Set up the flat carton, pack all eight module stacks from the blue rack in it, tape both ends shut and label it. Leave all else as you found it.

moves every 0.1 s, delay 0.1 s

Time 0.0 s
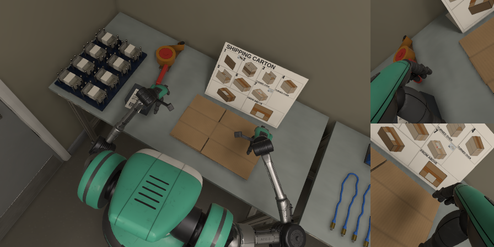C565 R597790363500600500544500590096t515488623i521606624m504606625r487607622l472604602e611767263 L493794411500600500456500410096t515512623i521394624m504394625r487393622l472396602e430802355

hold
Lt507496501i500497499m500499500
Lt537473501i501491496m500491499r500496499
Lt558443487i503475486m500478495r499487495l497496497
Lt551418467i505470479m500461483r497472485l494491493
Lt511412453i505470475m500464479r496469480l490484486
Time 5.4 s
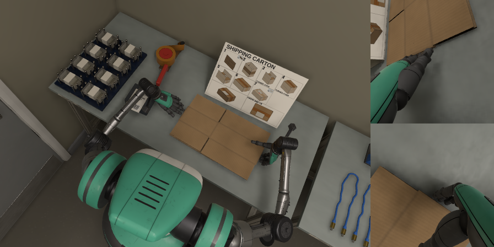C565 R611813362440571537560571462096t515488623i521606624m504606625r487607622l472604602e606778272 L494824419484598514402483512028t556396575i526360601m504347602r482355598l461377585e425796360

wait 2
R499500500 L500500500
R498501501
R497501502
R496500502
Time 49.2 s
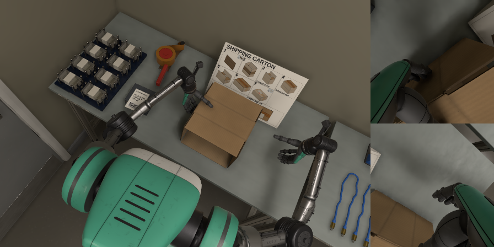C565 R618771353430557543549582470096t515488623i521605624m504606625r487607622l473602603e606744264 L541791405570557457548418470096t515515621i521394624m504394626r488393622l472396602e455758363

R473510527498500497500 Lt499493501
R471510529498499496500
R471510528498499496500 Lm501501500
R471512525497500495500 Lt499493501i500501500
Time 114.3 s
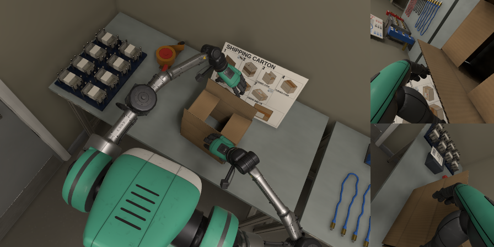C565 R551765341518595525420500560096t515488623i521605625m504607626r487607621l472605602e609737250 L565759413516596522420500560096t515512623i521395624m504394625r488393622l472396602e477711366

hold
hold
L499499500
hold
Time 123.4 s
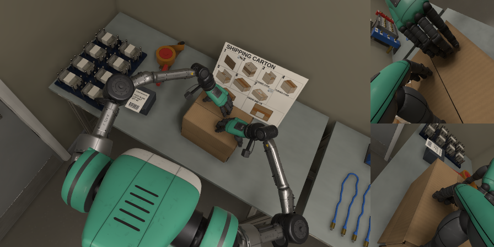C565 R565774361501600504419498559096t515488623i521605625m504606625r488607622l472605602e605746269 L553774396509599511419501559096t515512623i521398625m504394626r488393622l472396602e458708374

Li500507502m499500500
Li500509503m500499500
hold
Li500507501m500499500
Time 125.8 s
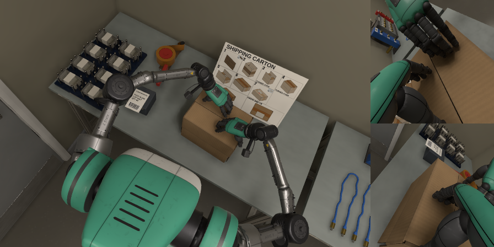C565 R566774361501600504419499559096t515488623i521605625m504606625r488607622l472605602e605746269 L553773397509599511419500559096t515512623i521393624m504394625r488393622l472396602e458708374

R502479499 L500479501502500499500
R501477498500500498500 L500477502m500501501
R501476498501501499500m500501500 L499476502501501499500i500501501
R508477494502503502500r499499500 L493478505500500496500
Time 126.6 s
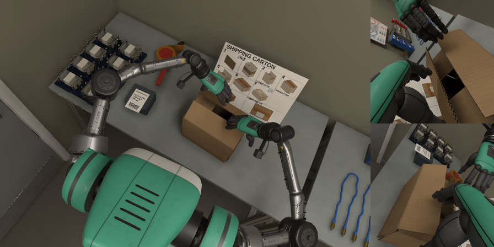C565 R572758357498600507424494565096t515488623i521605625m504606625r487606622l472605602e608740264 L548758401519597512419508559096t515512623i521396625m504394625r488393622l472396602e448703375

R536492479502505504500 L475493518498500494500
R537493479501505504500 L475494518498500494500
R537494479501504503500 L475495520498499494500
R536494479501504503500 L475496520498499495500
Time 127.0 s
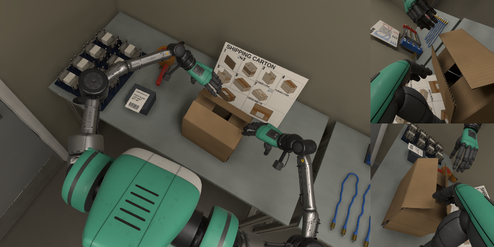C565 R588754347492599510430487570096t515488623i521605625m504606625r487606622l472605602e610735249 L537754410530595509421520557096t515512623i521396625m504394626r488393622l472396602e438706376

R535493480501504503500 L475496519498500495500
R530494482501503503500 L479495516499500496500e490502500
R522496486 L485497512499500497500
R512498492500501501500 L492498506
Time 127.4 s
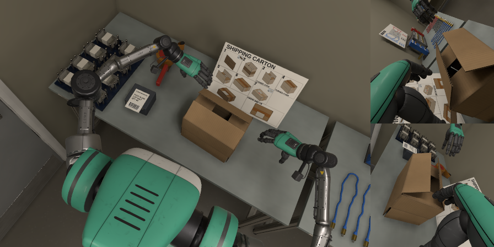C565 R602751339488598513434482573096t515488623i521605625m504606625r487606622l472605602e610728239 L528752417536593507422526557096t515512623i521396625m504394626r488393622l472396602e431709376

hold
hold
L500500500
hold
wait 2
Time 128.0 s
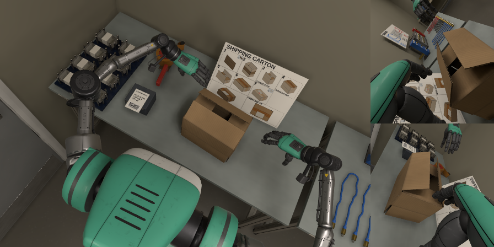C565 R603751338488598513435482574096t515488623i521605625m504606625r487606622l472605602e609727238 L527752418537593506422527556096t515512623i521396625m504394626r488393622l472396602e431709376

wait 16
L500499500500499500500
L503498501500498498500
L508495503499496495500
L513492505498493493500
L517489508497490491500e501499500
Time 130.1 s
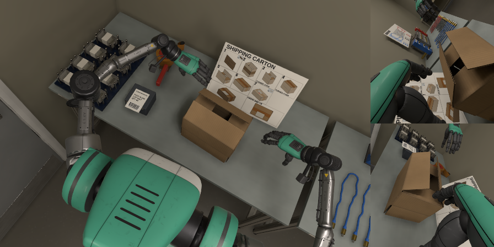C565 R603751338488598513435482574096t515488623i521605625m504606625r487606622l472605602e609727238 L528751419539592507421530554096t515512623i521396625m504394626r488393622l472396602e430709376

L521487510497488488500
L523483514496485485500e500500500
L523483518494481484500
R500500500 L522479524493478484500
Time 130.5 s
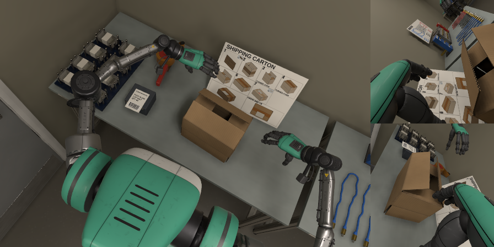C565 R603751338488598513435482574096t515488623i521605625m504606625r487606622l472605602e609726237 L537746423552585510419545539096t515512623i521396625m504394626r488393622l472396602e431710376

L519479529491475483500e499504500
L514481533489473483500
L507485537487470485500
L500491539485468486500e498505500
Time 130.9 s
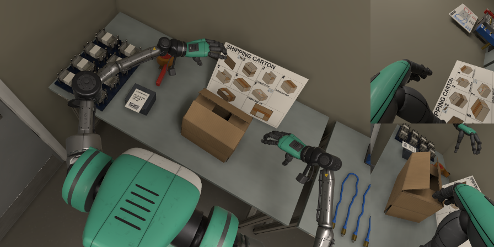C565 R603751338488598513435482574096t515488623i521605625m504606625r487606622l472605602e609727237 L546737435565573520425566504096t515512623i521396625m504394626r488393622l472396602e431711376

L492497541484466488500
L484506540482465491500
L477510537481464493500e498505500
L470515532480465494500
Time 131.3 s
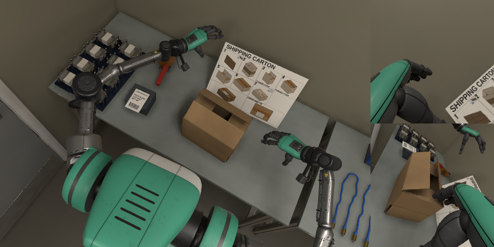C565 R603751338488598513435482574096t515488623i521605625m504606625r487606622l472605602e609727237 L543735452564569534446572456096t515512623i521396625m504394626r488393622l472396602e431713376

L464518525480466496500
L459519520481466498500
L457518513482467499500
L456516507483469499500
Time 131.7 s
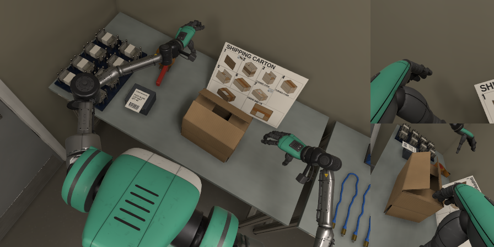C565 R603751338488598513435482574096t515488623i521605625m504606625r487606622l472605602e609727237 L529742463550576542482556419096t515512623i521396625m504394626r488393622l472396602e429714376

L456514501484471500500
L457512497486472501500
L460510493487474502500
L464509489488477502500
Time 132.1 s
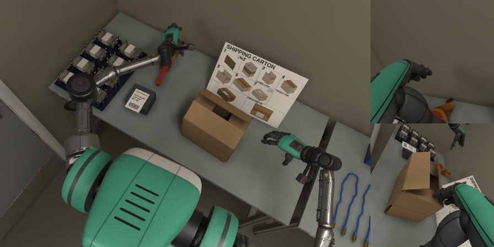C565 R603751338488598513435482574096t515488623i521605625m504606625r487606622l472605602e609727237 L512748465535584541515539409096t515512623i521396625m504394626r488393622l472396602e427714376

L468507488490480502500e495503499
L472506488491483503500
L476505489492486503500
L481502490494489502500
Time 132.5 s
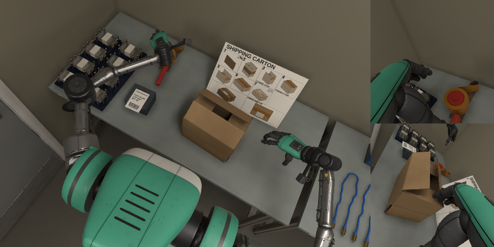C565 R603751338488598513435482574096t515488623i521605625m504606625r487606622l472605602e609727237 L496753460520591536545524414096t515512623i521396625m504394626r488393622l472396602e425715376

L486501492496492502500
L492501494497495501500
hold
L499500500
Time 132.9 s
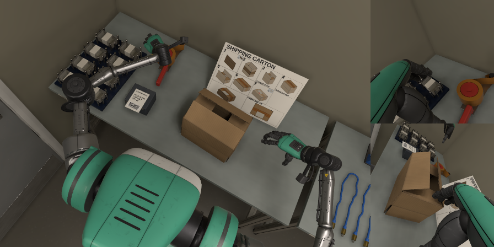C565 R603751338488598513435482574096t515488623i521605625m504606625r487606622l472605602e609727237 L490754456514594532554520418096t515512623i521396625m504394626r488393622l472396602e424714375

hold
hold
hold
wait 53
R499504500e500503500 L500503500e500511501
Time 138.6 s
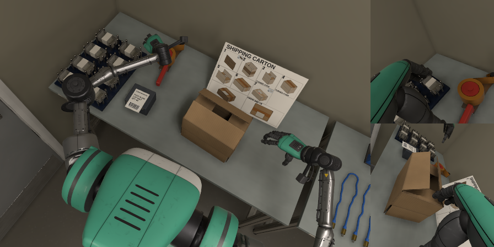C565 R603751338488598513435482574096t515488623i521605625m504606625r487606622l472605602e609727237 L490754456514594531555519419096t515512623i521396625m504394626r488393622l472396602e424714375

R499510500e501508500 L500509500e500524502
R499516500e501514500 L499517500e500534503
R500520500499500500500e501517500 L500521501500500501500e501539503
R500524500e501516499 L500525501e501540503
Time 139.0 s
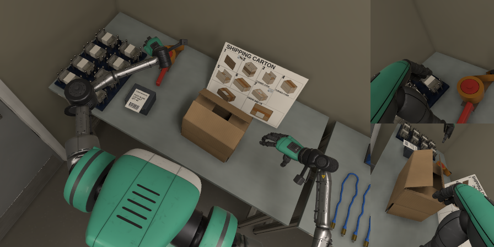C565 R603756338488598513435483574096t515488623i521605625m504606625r487606622l472605602e609730237 L490759456513594531555519419096t515512623i521396625m504394626r488393622l472396602e424723376

R500526500e501516499 L501527500e501539503
R500523500e501516499 L500524500e500535503
R500520500e501515499 L500520500e501532503
R500517500e501514500 L500518500e501528503
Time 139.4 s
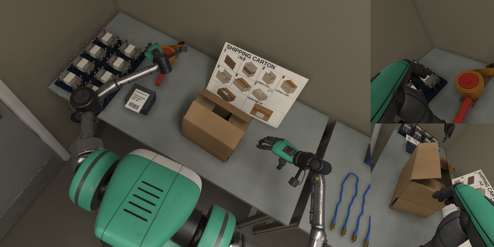C565 R603766338488599512435483574096t515488623i521605625m504606625r487606622l472605602e610737237 L490769457513594531555520419096t515512623i521396625m504394626r488393622l472396602e424738377

R500517500e501512499 L500517500499500500500e501526503
R500517500e501512499 L500518500e501527504
R500521500e501513499 L500521499e500531504
R501522500e501513499 L500523500e500533504
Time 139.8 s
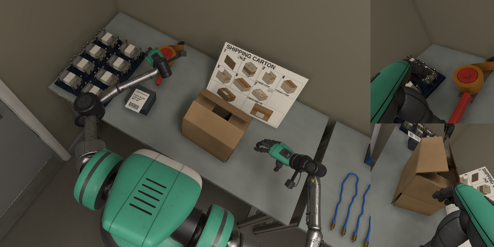C565 R603774338488599512435483574096t515488623i521605625m504606625r487606622l472605602e610742236 L490777456513594530555519418096t515512623i521396625m504394626r488393622l472396602e424750378

R500521500e501512499 L500521501e501532504
R500521500e501510499 L500520500e501532504
R500521500e500509499 L500521499e501533504
R500520500e500507499 L500522500e502534504
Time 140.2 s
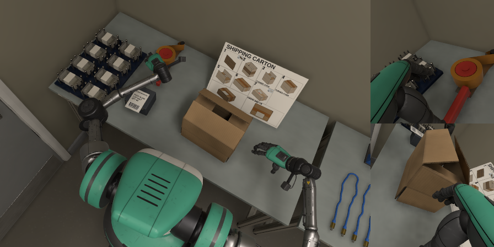C565 R604784338488599512434483574096t515488623i521605625m504606625r487606622l472605602e611747236 L490786457513594530555519418096t515512623i521396625m504394626r488393622l472396602e424764380

R499521499e499506500 L500521500e502533504
R500520500e499504500 L500519500e502532505
R500519500e498504501 L500519500e502533505
R500520499e497504501 L500519500e503535505
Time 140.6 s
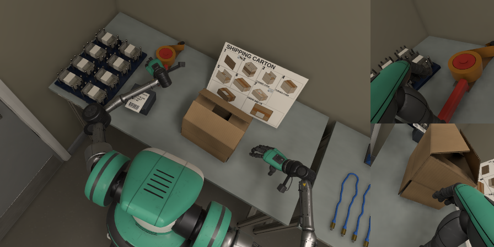C565 R603791338488599512435483574096t515488623i521605625m504607625r487606622l472605602e610749236 L490794456513594530555519418096t515512623i521396625m504394626r488393622l472396602e425777382

R500520499e496503501 L500520499e504537504
R499519499e495502501 L500518499e505538504
R499513499e494502502 L499513499501499500500e507536505
R499507499e494500501 Le508530504
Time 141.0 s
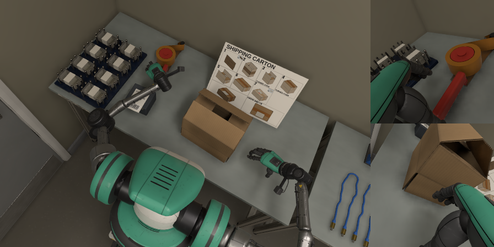C565 R603800338488599512435483574096t515488623i521605625m504606625r487606622l472605602e608751236 L490803456513594531555519418096t515512623i521396625m504394626r488393622l472396602e426792384

R500502499501500500500 Le507519501
R500499499
L500499499
L500501499500500500500
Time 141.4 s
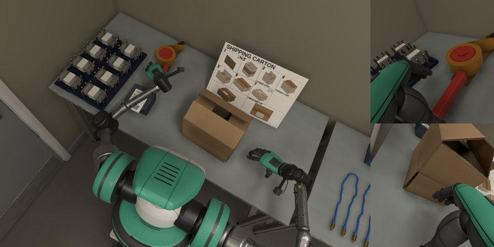C565 R603801338488598513434482573096t515488623i521605625m504606625r487606622l472605602e607750236 L490803456513594532555520419096t515512623i521396625m504394626r488393622l472396602e429801385

hold
hold
hold
hold
hold
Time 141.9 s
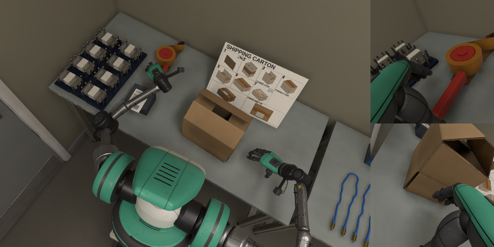C565 R603801338488598513434482573096t515488623i521605625m504606625r487606622l472605602e607750236 L490803456513594532555520419096t515512623i521396625m504394626r488393622l472396602e429801385

hold
hold
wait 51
Le497497501
Le491487503
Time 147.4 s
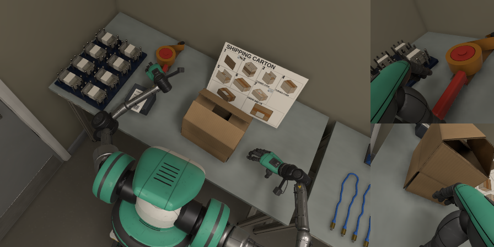C565 R603801338488598513435482573096t515488623i521605625m504606625r487606622l472605602e607750236 L490804456513594531555520419096t515512623i521396625m504394626r488393622l472396602e429801384

Le487478504
Le486474503
Le487474503
Le488475503
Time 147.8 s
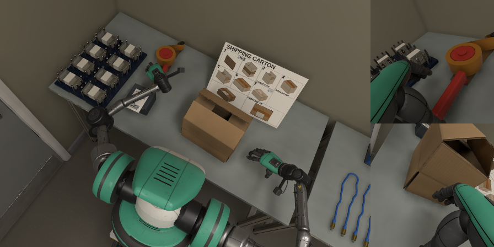C565 R603801338488598513434482573096t515488623i521605625m504606625r487606622l472605602e607750236 L490804456513594532555520419096t515512623i521396625m504394626r488393622l472396602e425793386

Le490476502
Le492476501
hold
hold
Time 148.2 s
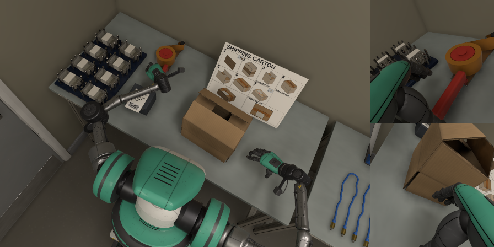C565 R603801338488598513434482573096t515488623i521605625m504606625r487606622l472605602e607751236 L490804456513594532555520419096t515512623i521396625m504394626r488393622l472396602e421783387

hold
hold
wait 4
L501502507499497499500t500496501i500504500m500505499r500505500l500503502
L503504514498493498500t500490502i500510501m500510500r500510500l500507504
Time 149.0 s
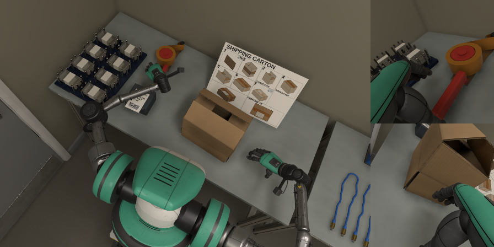C565 R603801338488598513434482573096t515488623i521605625m504606625r487606622l472605602e607751236 L490804456513594531555520419096t515512623i521396625m504394626r488393622l472396602e421782387

L505507521497489498500t500488501i500510500m500512500r500511500l500508504
L507508525496487498500t500487500m500513500r500511500l500509504e531497509
L507509525496486497500t500490500i500507499m500512500r500511500l501509504
L506508523496485497500t499490500i500509500m500511500r500511500l500508503
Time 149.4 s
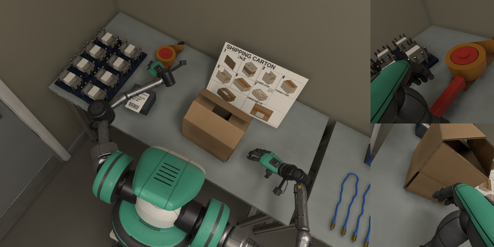C565 R603801338488598513435483574096t515488623i521605625m504606625r487606622l472605602e607751236 L492806464511595529566514427077t516499625i521408626m504407625r488405622l472404607e430782390

L504509519496485497500t500492500i500506500m500502500l500507501
L504508516497486498500t500499500i501500500m500501500r500501500l500503500
L503509512498489498500t500499500i500501500m500501500r500502500l500502500
L503509508499493499500t500489500i500507500m500506500
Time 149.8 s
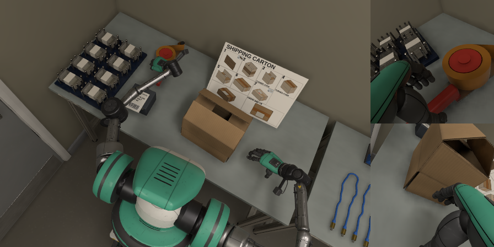C565 R603801338488598513434483573096t515488623i521605625m504606625r487606622l472605602e607751236 L493810472510596525581507441060t515490625i521415626m504414625r488415622l472414609e444781392

L502510506t500499500i500502500m500502500
L502510505t500496500i500502500m500502500
L502512505500500500500t500505500i500498500m500499500
L503511504
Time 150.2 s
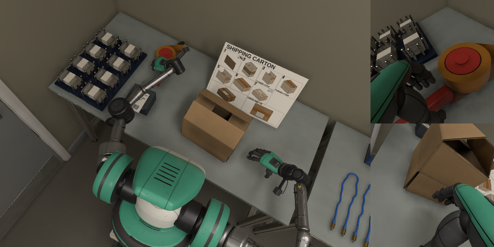C565 R603801338488598513434482574096t515488623i521605625m504606625r487606622l472605602e607751236 L495814475509597524584506446053t515486625i521418626m504418625r488417622l472414609e450782392

L502509503
L500506502
L500503501
hold
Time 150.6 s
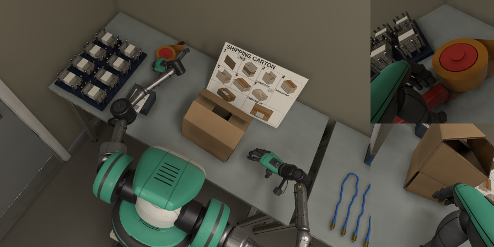C565 R603801338488598513435482574096t515488623i521605625m504606625r487606622l472605602e607751236 L495818477509597524584505446057t515489625i521417626m504417625r488417622l472414609e452783391

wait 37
Lt500499500i500501500m500501500r500501500
Lt500496500i500505500m500505500r500505500l500504500
hold
Lt500496500i500505500m500505500r500505500l500504500
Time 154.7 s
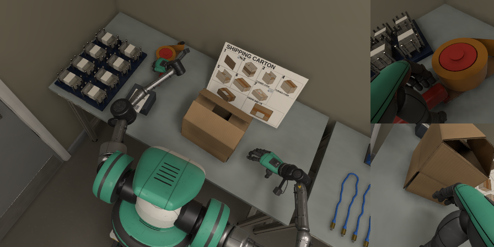C565 R603801338488598513435482573096t515488623i521605625m504606625r487606622l472605602e607751236 L495819477509597524584505446052t515487625i521420626m504420625r488419622l472417610e452783391

Lt500496500i500505500m500505500r500505500l500504500
Lt500496500i500506500m500505500r500505500l500504500
Lt500496500i500506500m500505500r500505500l500504500
Lt500495500i500506500m500505500r500506500l500504500
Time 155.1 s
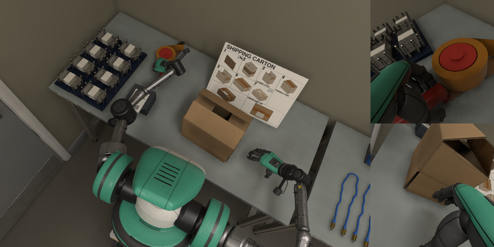C565 R603801338488598513435482573096t515488623i521605625m504606625r487606622l472605602e607751236 L495819477509597524584505446041t515483625i521427626m504426625r488425622l472422609e452783391

Lt500495500i500506500m500505500r500505500l500504500
Lt500495500i500506500m500505500r500506500l500504500
Lt500494500i500506500m500505500r500506500l500504500
Lt500494500i500506500m500505500r500506500l500505500
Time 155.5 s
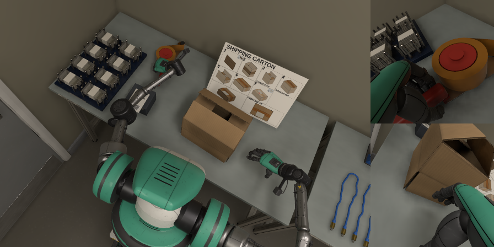C565 R603801338488598513435482573096t515488623i521605625m504606625r487606622l472605602e607751236 L495819477509597524584505446029t515477625i521433626m504432625r488432622l472427609e452783391

Lt500494500i500501500m500505500r500506500l500505500
Lt500494499m500505500r500506500l500505500
Lt499499499i500499499m500505500r500506500l500506500
Lm500505500r500506500l500506500
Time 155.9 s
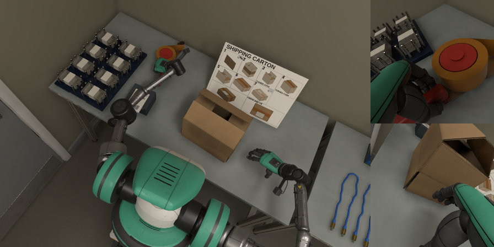C565 R603801338488598513435482573096t515488623i521605625m504606625r487606622l472605602e607751236 L495819477509597524584505446021t516472625i521435626m504438625r488439622l472432610e452783391

Lt500496499i500504499m500501499r500503500l501508500
Lt501483496i500510498m500503498
Lt503472491i500515496m500505497r500499500
Lt503468487i499517494m500507496r500500499
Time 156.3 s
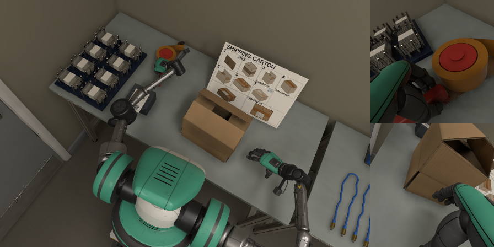C565 R603801338488598513434482573096t515488623i521605625m504606625r487606622l472605602e607751236 L495819477509597524584505446019t515472624i521436625m504440625r488443622l473441610e452783391

Lm501508497r500503498
Li499519494m501509497r501506497
Lt503471488
Li500519493m500510496r501505498
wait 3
